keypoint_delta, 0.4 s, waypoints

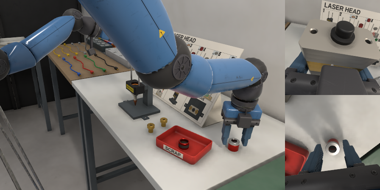R 279 420 618, 1 99 11, 99 0 -10, 48. L -63 195 981, 80 41 45, 49 0 -87, 84. Base. Camera 453, 0 40 91, 100 0 0

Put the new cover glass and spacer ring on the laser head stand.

R494523446511461606511460607 L499498498496499509505499493 B500500500
